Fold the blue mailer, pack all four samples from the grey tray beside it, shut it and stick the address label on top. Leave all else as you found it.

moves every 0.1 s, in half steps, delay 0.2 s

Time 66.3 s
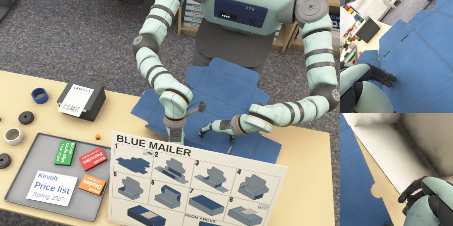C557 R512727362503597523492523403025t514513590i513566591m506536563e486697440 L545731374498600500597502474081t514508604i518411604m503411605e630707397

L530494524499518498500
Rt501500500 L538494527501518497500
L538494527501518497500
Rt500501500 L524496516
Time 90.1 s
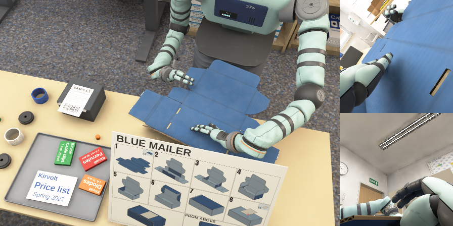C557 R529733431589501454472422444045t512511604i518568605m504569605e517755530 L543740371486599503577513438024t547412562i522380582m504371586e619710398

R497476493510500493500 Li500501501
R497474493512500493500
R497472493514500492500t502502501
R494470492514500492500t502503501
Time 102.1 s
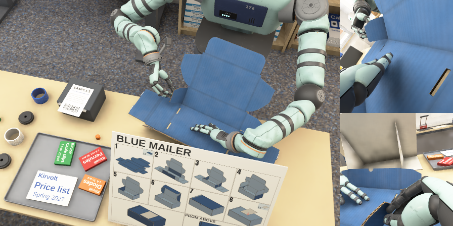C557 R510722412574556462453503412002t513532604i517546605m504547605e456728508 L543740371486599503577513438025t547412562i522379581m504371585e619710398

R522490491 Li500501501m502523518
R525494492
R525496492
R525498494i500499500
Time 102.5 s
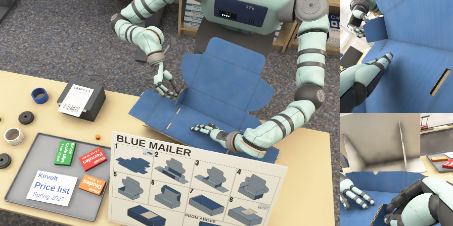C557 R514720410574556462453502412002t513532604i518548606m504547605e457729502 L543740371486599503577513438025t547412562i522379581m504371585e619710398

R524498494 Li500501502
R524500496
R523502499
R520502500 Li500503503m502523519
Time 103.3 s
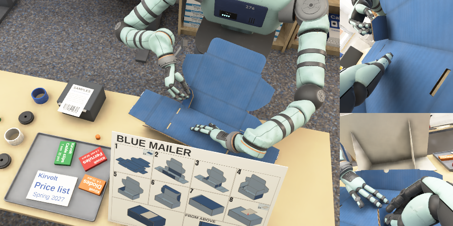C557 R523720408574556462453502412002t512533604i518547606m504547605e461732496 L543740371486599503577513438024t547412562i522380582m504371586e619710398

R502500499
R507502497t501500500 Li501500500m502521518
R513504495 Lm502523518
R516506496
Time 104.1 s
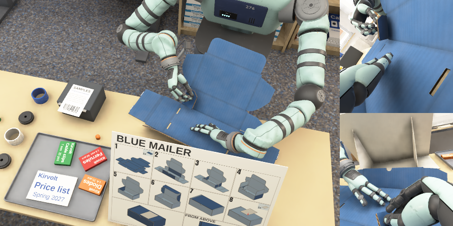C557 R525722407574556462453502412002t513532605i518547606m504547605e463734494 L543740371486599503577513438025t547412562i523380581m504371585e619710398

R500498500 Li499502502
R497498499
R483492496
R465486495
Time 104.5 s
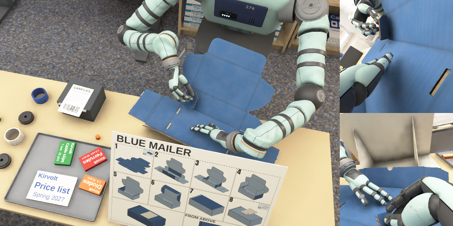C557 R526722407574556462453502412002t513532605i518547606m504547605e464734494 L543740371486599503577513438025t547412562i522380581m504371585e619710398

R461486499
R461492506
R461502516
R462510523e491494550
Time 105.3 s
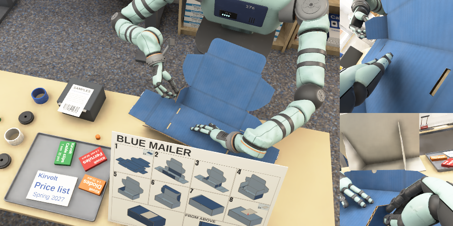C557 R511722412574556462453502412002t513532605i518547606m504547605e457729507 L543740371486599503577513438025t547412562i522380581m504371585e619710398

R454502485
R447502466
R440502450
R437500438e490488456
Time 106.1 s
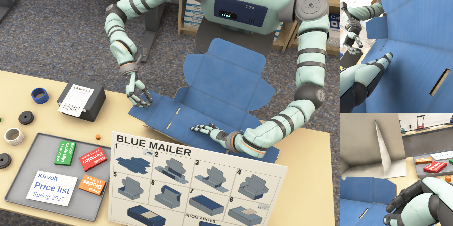C557 R489724401574556463454503411002t513532605i518547606m504547605e451721506 L543740371486599503577513438025t547412562i522379581m504371585e619710398

R482508451 Li499504504m502522518
R484514457 Li500503503m502523518
R485518461 Li499500500m502522518
R489518463 Li499500500m502522517
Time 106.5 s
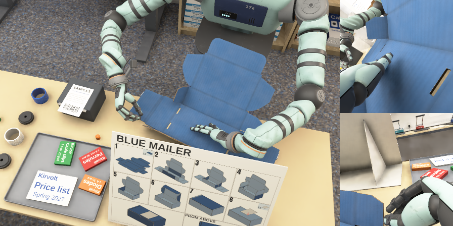C557 R482725388574555463454503411002t513532605i518547606m504547605e452720496 L543740371486599503577513438024t547412562i523380582m504371586e619710398

R495512478 Li499500500
Li501500500
R500498500 Li500501500
hold
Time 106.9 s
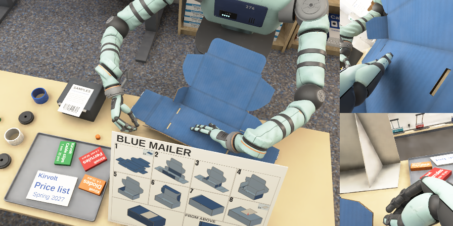C557 R479729381574556463454503411002t513532605i518547606m504547605e454721489 L543740371486599503577513438025t547412562i522379581m504371585e619710398

R504498498
R516498491 Li500500501
R531498485 Li500499500
R535498485 Li500501501
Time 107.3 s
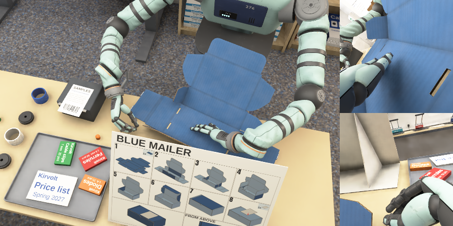C557 R479729381574556462453502412002t513532605i518547606m504547605e454721489 L543740371486599503577513438025t547412562i522380581m504371585e619710398

R528498490 Li500501501
R521496498
R516492506t500501500
R513492516
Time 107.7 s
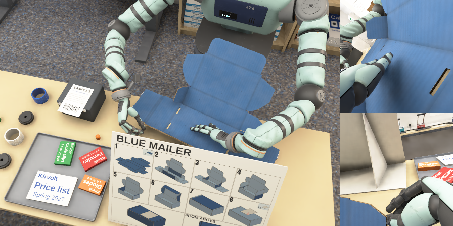C557 R485729378574556462453503412002t513532605i518547606m504547605e456722486 L543740371486599503577513438025t547412562i522379581m504371585e619710398

R512492523e500506515 Li500501501
R513490525 Li500501502m501523518
R515488524t500499500
R516490522
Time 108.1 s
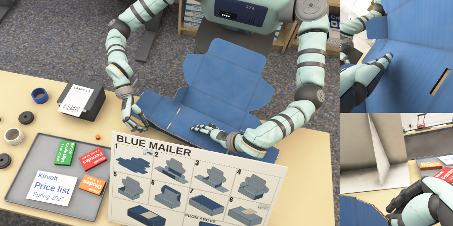C557 R488727381574556462453502412001t512533604i518547606m504547605e456723488 L543740371486599503577513438025t547412562i522379581m504371585e619710398

R514490518t501498500
R516490517
R520490516
R521488513 Li500501500
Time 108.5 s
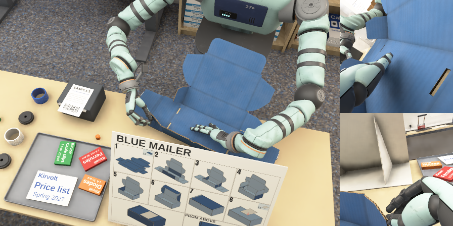C557 R491725386574556462453502412001t512533604i518547606m504547605e455723492 L543740371486599503577513438025t547412562i522379582m504371585e619710398

R522486510t501498501 Lm502523518
R525488507
R527488502t501498501
R526488495t501498501
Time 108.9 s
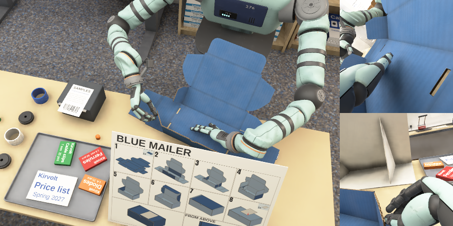C557 R495723389574556462453502412001t513533604i518547606m504547605e455723493 L543740371486599503577513438024t547412562i522380582m504371586e619710398

R524488490 Li501500499
R525490487 Li501500498
R524494485t501499500 Li501500498
R524496485t500501499 Li501500498
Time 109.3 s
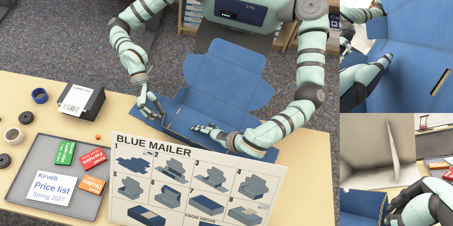C557 R501721389574556462453502412003t512531605i518547606m504547605e456724490 L543740371486599503577513438024t547412562i522380582m504371586e619710398

R523496484i499500499 Li500500497m502522518
R521498482 Li501499497
R517500480 Li501498495
R516500480i500501501 Li500500498
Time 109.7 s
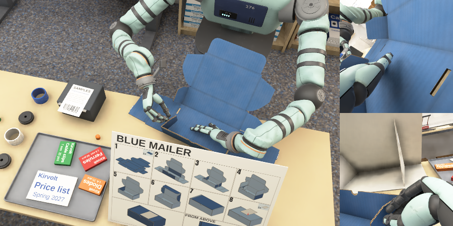C557 R506720385574556462453502412002t513532604i518546605m504547605e458724485 L543740371486599503577513438025t547412562i523379581m504371586e619710398

R512502482 Li499500501
R510504483i501501501 Li500499501
R510504483 Li500499501
R506502489 Li500502503
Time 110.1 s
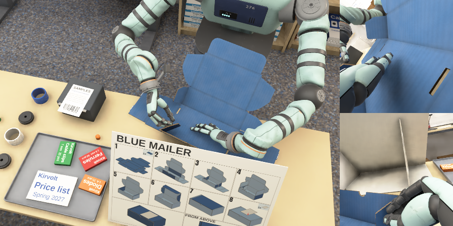C557 R509721381574556462453503412002t513532604i517546605m504546605e461725481 L543740371486599503577513438025t547412562i523379578m504370585e619710398

Lm502524518
hold
Rm499501501
Lm502523518
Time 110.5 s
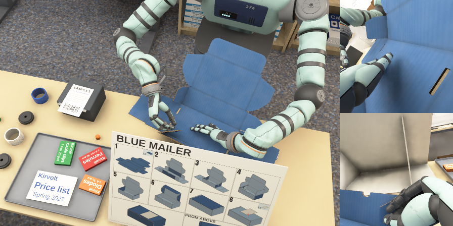C557 R510721379574556462453502412002t513532604i518547606m504546605e462725479 L543740371486599503577513438025t547412562i523379581m504371585e619710398

Lm502524518
hold
R497498503
R490498513m500501501 Lm502524519
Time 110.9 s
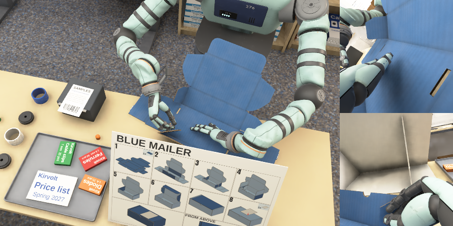C557 R510721379574556462453502412002t513532604i518547606m503546605e462725479 L543740371486599503577513438025t547412562i523379581m504371585e619710398

R482496525
R476498536m501500500
R472496542 Li499501501
R468496548
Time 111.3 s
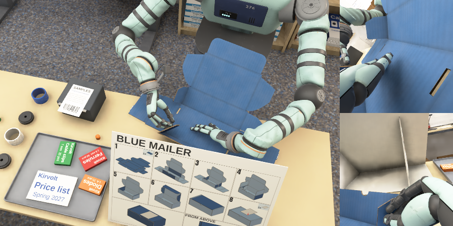C557 R508721382574556462453502412002t513532604i518547606m503547606e460725482 L543740371486599503577513438025t547412562i523379581m504371585e619710398

R464496554
R461494558e476488562 Li500501501
R459492561
R452488566
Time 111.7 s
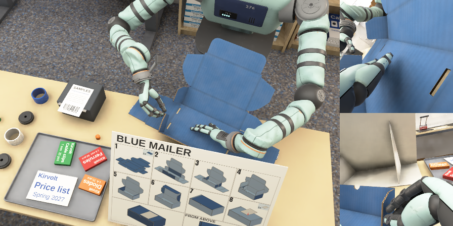C557 R501720393574556462453502412002t513532604i518547606m504547606e454723494 L543740371486599503577513438025t547412562i522379581m504371585e619710398

R458488555
R479494528 Lm501524519
hold
Li500501501
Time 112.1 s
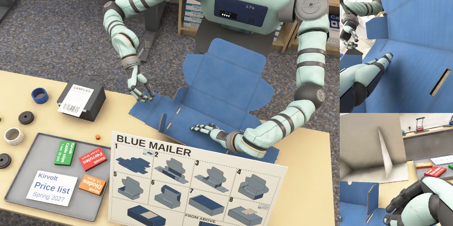C557 R491718406574556462453502412002t513532604i518547606m504547606e449718510 L543740371486599503577513438024t547412562i522380581m504371586e619710398

hold
R497500508495498504500t500495501i500505500m500505500 Lm502524519
R491504525485498511500t500489501i500511500m500511500 Li500501502
R490506537476498515500t500485500i500515500m500515500
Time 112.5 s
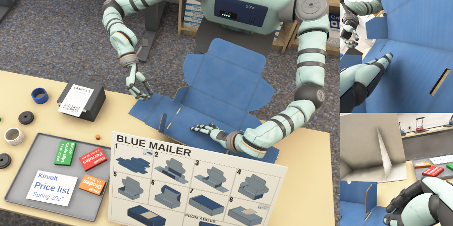C557 R491718407574556462453502412002t513532604i518547606m504547606e449717511 L543740371486599503577513438025t547412562i522380581m503371585e619710398

R490506539471496514500t500483500i500517500m500516500
R490506537472496516500e529530557 Li500500501
R490508537472496516500 Li500501501
R489508535472496516500
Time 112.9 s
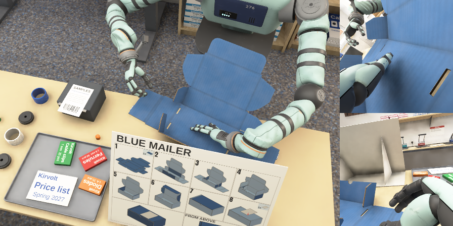C557 R488720413569556455456484412032t513518605i518562606m504562606e452722522 L543740371486599503577513438025t547412562i522379582m504371586e619710398

R490508533472496516500m500501500
R493510529474494515500e516500543 Lm502523518
R493510525474494515500 Li500500499
R493510520472496516500
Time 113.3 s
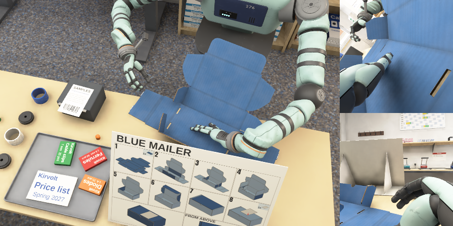C557 R485722421564554445462460417044t513511605i518568606m504567606e458725534 L543740371486599503577513438024t547412562i522380583m504372586e619710398

R494510518472498516500 Li501500499m502523517
R497510514472498516500 Li501500498
R501510513473496518500
R501510508473494518500 Li501499498m502522517
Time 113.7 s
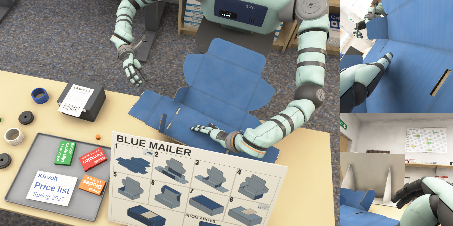C557 R483725425559549436470440426045t513510605i518568606m504568606e466731541 L543740371486599503577513438024t547412562i522380583m504372586e619710398

R504510505472494516500 Li500499497
R503510503472496516500 Li500499497
R503512501472496516500 Li501499497
R503512501472496516500 Li501499496m502522517
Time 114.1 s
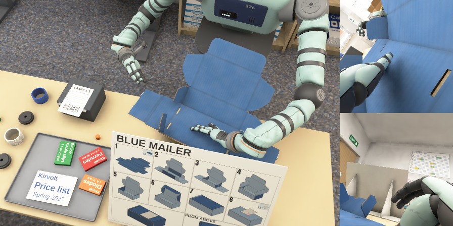C557 R482728427556541428481422440045t513510605i518568606m504568606e483745537 L543740371486599503577513438024t547412562i522380583m504372586e619710398

R503512501473496518500 Li501498495m502521517
R502512499475496517500 Li501498494
R502514499474496515500 Li499500500
R503512501472496516500 Li499501503
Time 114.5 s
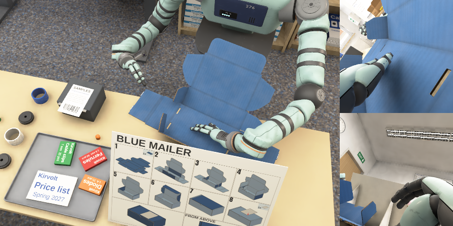C557 R482731427553532421493409459045t513510605i518568606m504568606e494752530 L543740371486599503577513438025t547412562i523379580m504371586e619710398

R503514501472496516500
R504512500479498513500 Li500502503
R502506499490498507500 Li500501501
Li500501501m502523518
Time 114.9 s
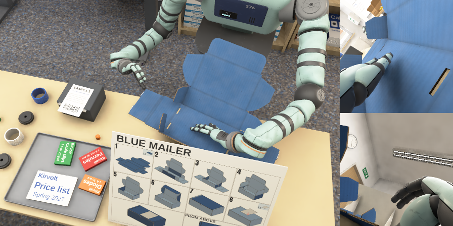C557 R482734426552521417506402479045t513510605i518568606m504568606e499754523 L543740371486599503577513438025t547412562i522379580m504371585e619710398

R500498500 Li500500501
hold
R506500493 Li500501501m502523518
R513502479 Li501500500
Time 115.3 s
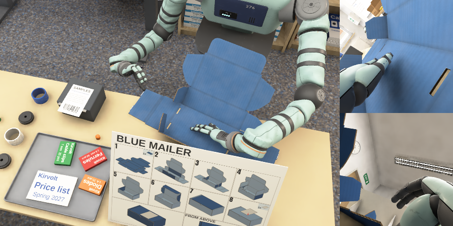C557 R482734426552519417509402484045t513510605i518568606m504568606e499755522 L543740371486599503577513438025t547412562i522379581m504371585e619710398

R518502471
R519500468 Li500501501
R515500474503500501500
R512498482
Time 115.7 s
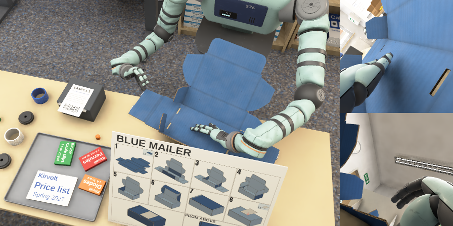C557 R485735422552519417509402484045t513510605i518568606m504568606e500755519 L543740371486599503577513438025t547412562i523379580m504371585e619710398

R509492490502500506500
R507484495504500509500
R504478498507500512500
R504470500507500512500
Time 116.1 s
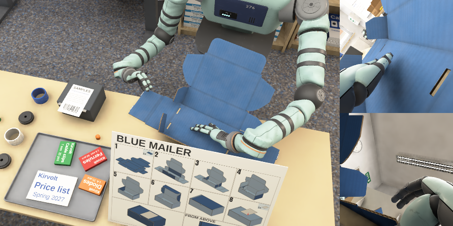C557 R487735418552521417511402482045t513510605i518568606m504568606e500756516 L543740371486599503577513438025t547412562i523379581m504371585e619710398

R506468498508500514500
R507468495510498518500
R508470494510496519500 Lm502523519
R512470493511496521500
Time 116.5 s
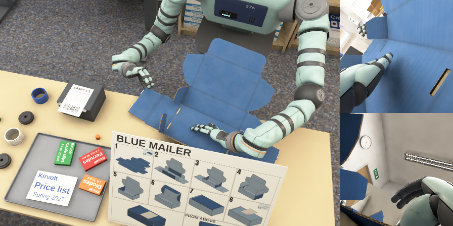C557 R488730418549530418520405477045t513510605i518568606m504568606e495754518 L543740371486599503577513438025t547412562i523379581m504371585e619710398

R513468490515494524500 Li499501501
R515466489516492523500t499501499 Lm502522518
R517466489516490523500t499502499
R516464487517488525500
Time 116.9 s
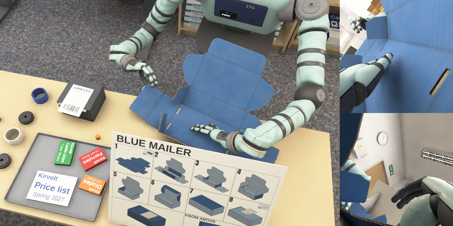C557 R490724416546546424536412469046t513509605i518568606m504568606e484750518 L543740371486599503577513438025t547412562i522379581m504371585e619710398

R517466484519486524500 Li500501501
R518468481521484519500t499503500
R520470481522484517500
R521472478524484516500
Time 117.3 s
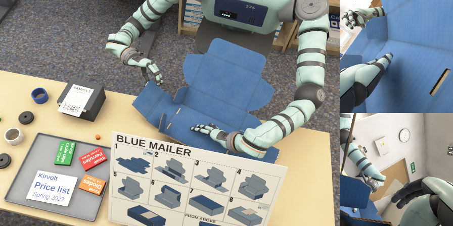C557 R493717414542564435555426462046t513510604i518568606m504568606e467740512 L543740371486599503577513438025t547412562i522379581m504371585e619710398

R519474479524484516500
R517478480526484515500 Lm502521517
R518480477525484513500 Li500501502
R521480474527486512500 Lm502522517
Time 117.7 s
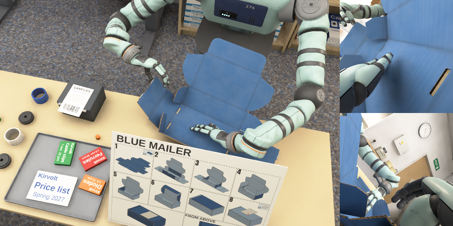C557 R497712410540579453568441457045t513511604i518568606m504568606e454725501 L543740371486599503577513438025t547412562i522379581m504371585e619710398

R523482473529488512500
R521484472528488510500 Li500503503m502523517
R521486472528490510500 Li500504504
R521488474528492510500 Li500503502m502522517
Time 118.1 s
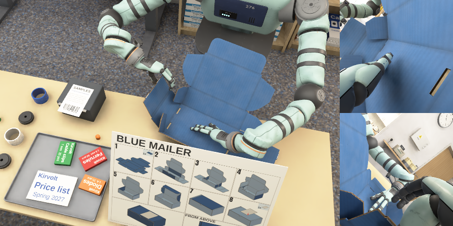C557 R501708406535590476578457454045t513511604i518568606m504568606e449710487 L543740371486599503577513438025t547412562i522379581m504371585e619710398

R520490476526492511500 Li500501500m502522517
R520490476524494510500
R522492475524496510500t499502501 Li500500501
R520494476524496510500 Li500499500m502522518
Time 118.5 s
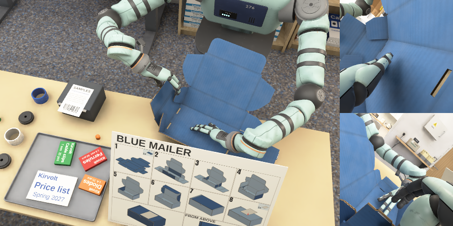C557 R504706402529596498584474453044t513511604i518568606m504568606e451699473 L543740371486599503577513438024t547412562i522380582m504372586e619710398

R516494480518498507500 Li500501501
Li500501500
hold
R501500502500500500500 Li500501502
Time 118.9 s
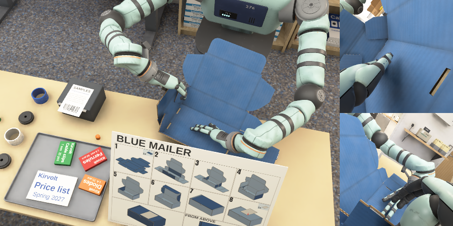C557 R508705397523596516587487452044t512511605i518568606m504568606e456692462 L543740371486599503577513438025t547412562i522379581m504371585e619710398

R500500500t500501499 Li500502502
Li500501502
R503498497503500501500t501500499
R511498491509502505500
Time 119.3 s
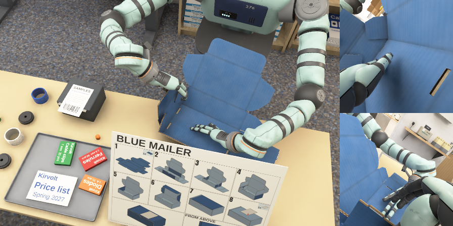C557 R508705397522596517587488452044t512511605i518568606m504568606e456692462 L543740371486599503577513438025t547412562i522379581m504371585e619710398

R515498485514502507500 Li500501501m501524519
R517498484514502507500
R517498484514502507500 Li500501501
R517498484513502505500
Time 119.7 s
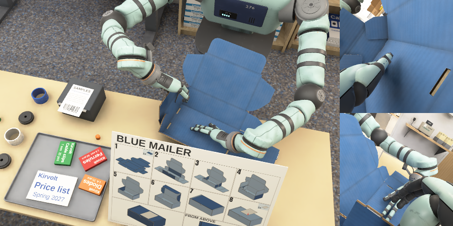C557 R510705396520595522587493451045t513510604i518568606m504568606e458689459 L543740371486599503577513438025t547412562i522379582m504371585e619710398

R518500481510502504500
R516502482507504506500t499502500 Li500500499
R515502483504506505500
R513502484503506503500 Li501500499
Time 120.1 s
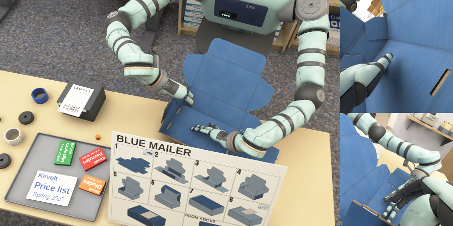C557 R513704393516594531586502449045t513510604i518568606m504568606e463686453 L543740371486599503577513438024t547412562i522380582m504371586e619710398

R513502486503506501500 Li501500499m502523518
R515502485503506503500 Li501500498
R518502486502506504500 Li501500498
R518502486500506504500 Li501500497
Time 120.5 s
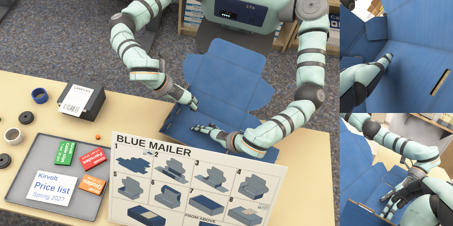C557 R516705389515593534584506446045t513510604i518568606m504568606e467685449 L543740371486599503577513438024t547412562i522380582m503371586e619710398

R519506488501506506500 Li501499496
R519508488501506506500 Li501498495
R516506491 Li500499499
Li500499500
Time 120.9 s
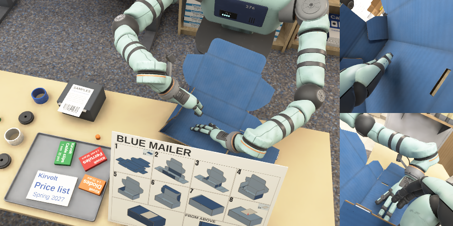C557 R520706387513593535581510442046t513510604i518568606m504568606e470684447 L543740371486599503577513438024t547412562i523380580m504371586e619710398

R502500499500502500500t499504501 Li499500501
Li499502503
Rt499504500 Lm502523518
Li500501502
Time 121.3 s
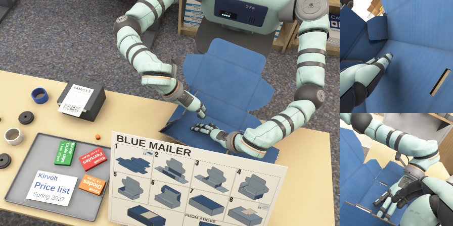C557 R522707385513593534580511440046t512509605i518568606m504568606e471684446 L543740371486599503577513438025t547412562i523378579m504371586e619710398

hold
Li500501501
R502498499 Li500501501
R507502497
R515506494t500503500
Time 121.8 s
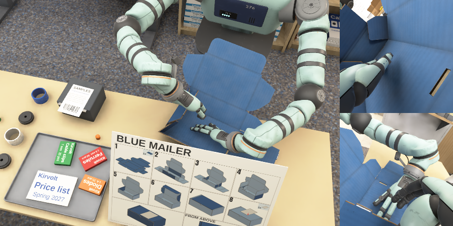C557 R522707385513593534579511440045t512511605i518568606m504568606e471684446 L543740371486599503577513438025t547412562i522379581m504371586e619710398

R518508492
R518510492t501503500
R517512493t501504499
R514512492
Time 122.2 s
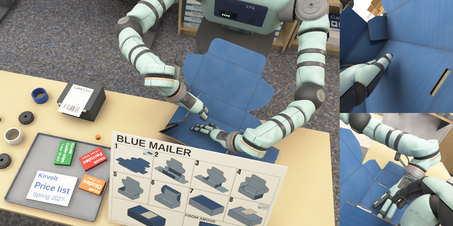C557 R524708384513593534579511440045t512510605i518568606m504568606e473684445 L543740371486599503577513438025t547412562i522380581m504371586e619710398

R511512491
R512510493
R507506495t501504500
hold
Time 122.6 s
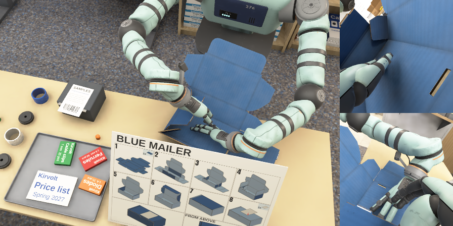C557 R527711383513593535580511440045t512510604i518568606m504568606e475685443 L543740371486599503577513438025t547412562i522380581m504371586e619710398

R500500500
Lm502522518
R500500500501500502500
R493498505507496510500
